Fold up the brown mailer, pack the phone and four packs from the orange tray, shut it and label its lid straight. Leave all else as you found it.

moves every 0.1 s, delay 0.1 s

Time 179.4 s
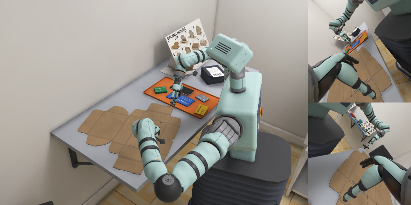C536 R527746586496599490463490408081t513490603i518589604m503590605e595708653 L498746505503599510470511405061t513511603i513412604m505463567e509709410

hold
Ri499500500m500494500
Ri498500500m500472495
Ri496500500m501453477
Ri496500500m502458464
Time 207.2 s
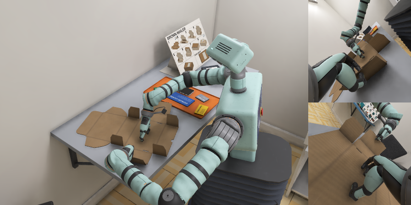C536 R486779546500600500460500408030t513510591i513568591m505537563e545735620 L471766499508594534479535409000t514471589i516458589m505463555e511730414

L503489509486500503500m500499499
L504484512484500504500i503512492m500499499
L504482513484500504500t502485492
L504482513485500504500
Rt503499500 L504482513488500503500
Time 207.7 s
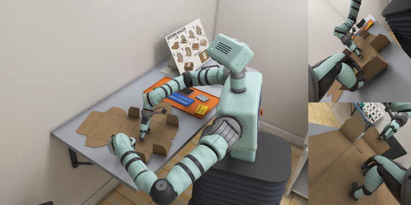C536 R486778546500600500460500408030t513510591i513568591m505537563e545735620 L472761504502599511477511403000t514470590i516459591m505462553e504721417

L505481514492500502500t502486492i503513490
L506480517494500501500
L507482522494500501500
Ri499503501 L509484526494500501500
L510486529494500501500
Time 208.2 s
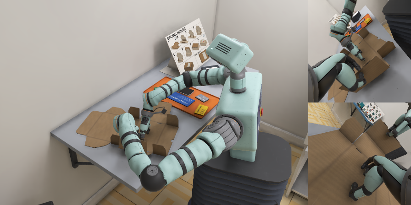C536 R486778546500600500460500408030t513510591i513568591m505537563e545735620 L475752512499600494477494403000t514470590i516459591m505462553e496713426

L509491527494500501500t502489494i503510492
L503497509498500501500t501496498i501504497
Rt502498500 L497503488503500500500t500501500i501500500
L493508478506501499500t500501500i500499500
L493510477507501498500t500502500i499498500
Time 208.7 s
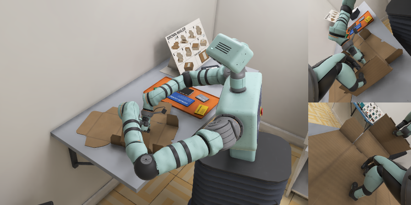C536 R486779546500600500460500408029t513511591i513569591m505537563e545735620 L477749519497599489478488403000t514471590i517458592m505462553e492711433

L495509482507500498500t500503500i499497500
Ri499503502 L496505488506500499500t500506501i499493500m500500501
L499491494503500499500t500510501i499486500m500501504
L505477498t500503501i499496500m500501509
L522480500500500500500t501495499i500503500
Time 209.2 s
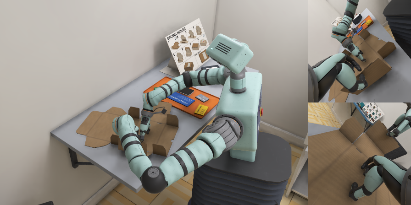C536 R486778546500600500460500408030t513510591i513568591m505537563e545735620 L475751511500600500477500403009t514478591i515450592m505463554e498714423

L539490500t500496499i500504499
L547498500t501493497i501507497m500500499
L550504500t500497500i500501500m500500501
L549511501t500497501
L547518501t500498501
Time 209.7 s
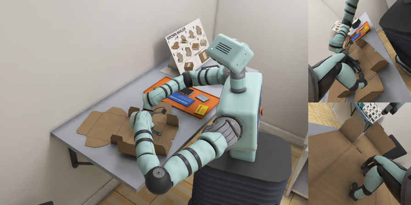C536 R486778546500600500460500408030t513510591i513568591m505537563e545735620 L497748510499600500477500403002t514472590i516453591m505464561e502709416

L542527501
L535534502t501496498i501506498m500500499
Ri499504501 L524536503t500498500i500502500m499500500
L515536502t500496500i501504500m500500501
L506529502i500503501m500500501
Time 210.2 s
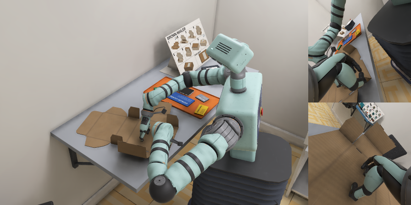C536 R486778546500600500460500408030t513510591i513568591m505537563e545735620 L515763511500600500477500403000t515469590i516455591m505464562e504719416

L499520502t500496500
L498510501t500496500
Lt501497499i501504498m500500499
Lt501492495i502510494m500500498
Lt502487491i503514489m500500497
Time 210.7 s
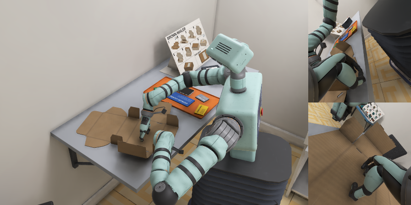C536 R486779546500600500460500408030t513510591i513568591m505537563e545735620 L516773511500600500477500403000t515466591i516457592m505464562e507726417

L499499501t502485490i503514489m500500497
L493499502m500500497
L487498503i503514489m500500497
L488493503
L490489503m500500498
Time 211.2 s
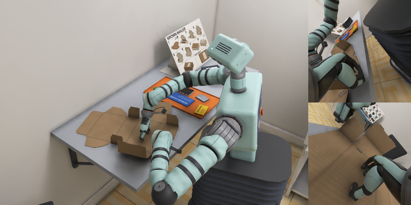C536 R486779546500600500460500408030t513510591i513569591m505537563e545735620 L513773512500600500477500403000t514465590i516458591m505464556e506726417

L491487503
L491485503m500500498
Ri499503502 L488484504m500499498
L484484506
L481485507m500499499
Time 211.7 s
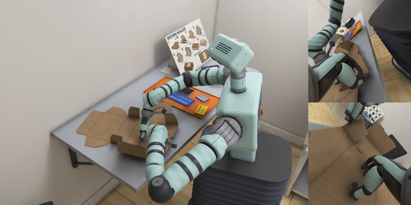C536 R486778546500600500460500408030t513510591i513569591m505537563e545735619 L507765514500600500477500403000t515465590i516458591m505463554e502720420

L480487507
L478491507
L476493508
L475497508
L475501508
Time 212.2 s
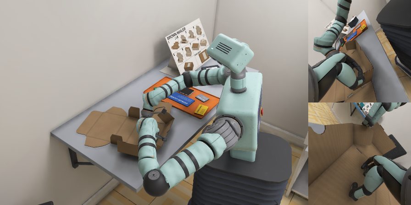C536 R486778546500600500460500408030t513510591i513569591m505537563e545735620 L497760517500600500477500403000t515465590i516458591m505462553e498718423

L476505508
L479505507
L483492505500500501500
L484479505501499503500
L474483508502498506500
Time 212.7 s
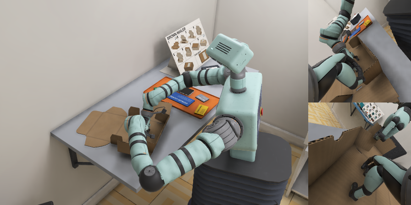C536 R486778546500600500460500408030t513510591i513569591m505537563e545735620 L485759521500600500477500403000t514465590i516458591m505462553e495719429

L463493513503498509500
L457498515504497510500
L455499515504497511500
L454499516504497511500
Rt501498500 L455500516504497511500
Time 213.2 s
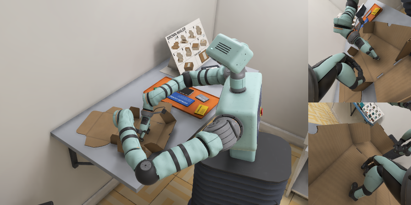C536 R486778546500600500460500408030t513510591i513569591m505537563e545735620 L464755528485599505481502402000t514465590i516458591m505462553e491719437

L456504515504497511500
L458511514504497511500
Ri500503501 L467523511503498508500
L478533507
L491534503
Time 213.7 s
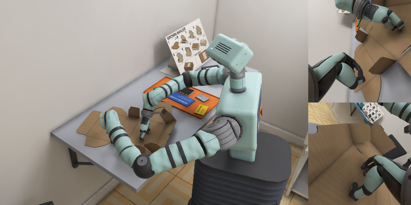C536 R486778546500600500460500408030t513510591i513569591m505537563e545735620 L441760536469594511484506401000t514465590i516458591m505462553e489726449

L502529500
L509517497
Rt501498501 L512504496
L511495497
L510489498
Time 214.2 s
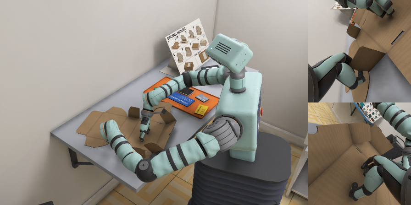C536 R486778546500600500460500408030t513510591i513569591m505537563e545735620 L441772536467594511484506401000t514465590i516458591m505462553e491732449

Ri499502501 L510486497
Ri499501501 L511485497
Rt500502501i500497500m500500499 L514484496
Rt499505500i500494499m500500497 L517484496
Rt499507500i501492499 L519485495
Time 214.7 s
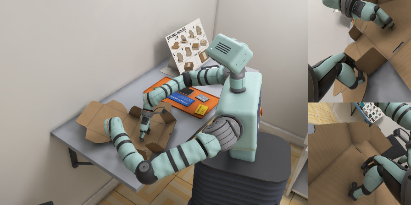C536 R486778546500600500460500408030t514510591i513569591m505537563e545735620 L446766534467594511484506401000t514465590i516458591m505462553e492729444

Rt498505499i500496499m500500497 L521487494i503514489
Rt497498500i499504501m500500502 L523490493
Rt496495500i499506501 L525493493
Rt495495501i499507501 L526498492
Rt495495501i499506501m500500501 L526503492
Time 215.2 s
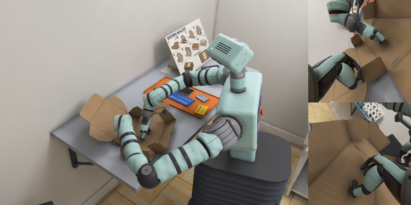C536 R486779546500600500460500408025t516513590i513565590m505537561e545735620 L457759531466594511485506401000t512465590i516458591m505462553e493725436

Rt495495500 L524507493i503513490
Rt495495500 L520511494499500499500
Rt495494500 L511513497
Ri500502501 L502514499
Rt497494500 L498513500
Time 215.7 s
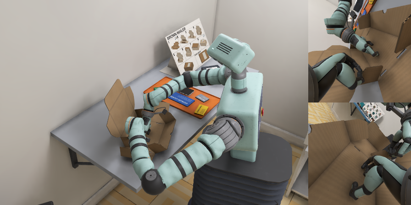C536 R487779546500600500460500408029t512512591i513569591m505537562e545735619 L469760527467594511485506401000t512465589i516458591m505462553e497726430

hold
Ri500501501
Ri500500501 Lt505486493
Rt500494499
L500509499
Ri500500501 L505508497
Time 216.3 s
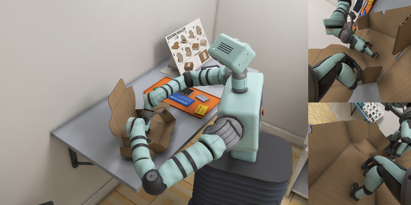C536 R487778546500600500460500408030t511511591i513570591m505537562e545735619 L470760527467594511484506401000t512465589i516458590m505462553e497726430

L508508497
Rt500495499 L508507498t504488494i502512492
Rt500495499i499500501 L507507499t504491496i502510494
L507507499t504492496i502508495m500500501
L504506499i502509495m500500502
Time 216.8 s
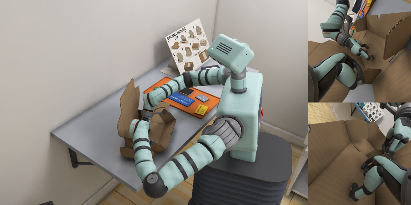C536 R486778545500600500460500408030t513510591i513569592m505537562e545735619 L474762525467594511485506401000t512464589i516458591m505462553e498727428

Rt500496499 Lt504491495i502509494
Li502510494
Lt504490494i502510493
R500505504 Lt504489494i502511493
R501495505500499500500t500496498 L499504501
R502483507500497500500t500497498i500501500 L499505501t504488493i502512492m500500499
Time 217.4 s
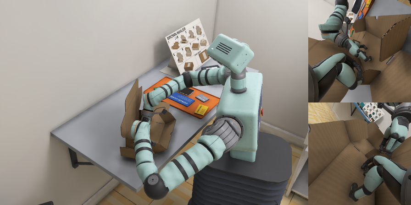C536 R486778546500600501460501408032t512508591i513569592m505537562e545735619 L475763525467594511484506401000t512464589i516458591m505462555e499727427

R504466506499496500500t500501499i500500499 L499506501
R506456505499496499500t500503499 Lt504487492i502513491
R507459508498499497500 Li503513491m500500499
R507466511496503494500 Lt505486492
R508473513494508491500
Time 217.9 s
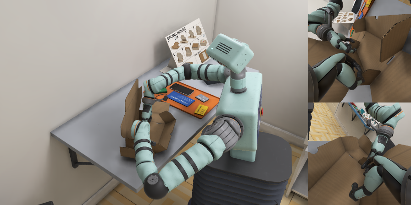C536 R489760550502600498464499407030t512510591i513569591m505537562e544725625 L475763525467594511484506401000t512464589i516458591m506462554e499727427

R508478514493511490500
R509481514493512489500
R510483514493513489500 Lm500500499
R512487515492513489500
R514491514492512489500
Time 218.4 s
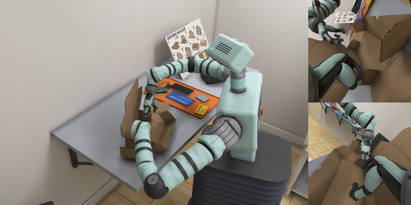C536 R495749557519597482444496418030t512510591i513569591m505537562e550718633 L475763525467594511484506401000t512464589i516458591m506462553e499727427

R512494512491512491500
R509497509489512493500
R508500507488512495500
R506501505487512497500
R505501504487511497500
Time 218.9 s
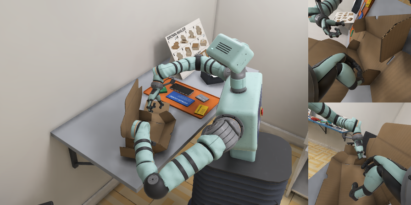C536 R501747561524588459425490434030t512510591i513569591m505537562e561720641 L475763525467594511484506401000t512464589i516458591m506462552e499727427

R506501505487511497500
R506501505487512497500
R506502504486512497500
R506502504486511497500
R506502504487511497500
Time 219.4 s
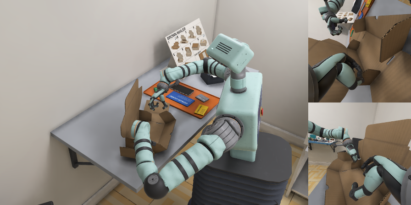C536 R504747563516573433412480457030t512510591i513569591m505537562e575727645 L475763525467594511484506401000t512464589i516458591m506462552e499727427

R507503503487512496500
R507503503487512497500
R507503503486512497500
R507504503486511497500
R507504503487511497500
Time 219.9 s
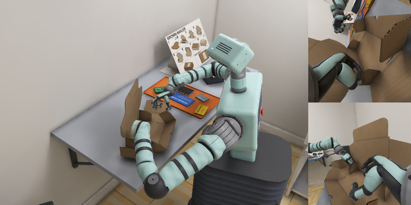C536 R507748565502552415404478484030t512510591i513569591m505537562e588733646 L475763525467594511484506401000t512464589i516458591m506462552e499727427

R508504503487512497500
R508504502487512497500
R507504502487512497500
R507504501488511497500e512497502
R507504501489509497500e501482508
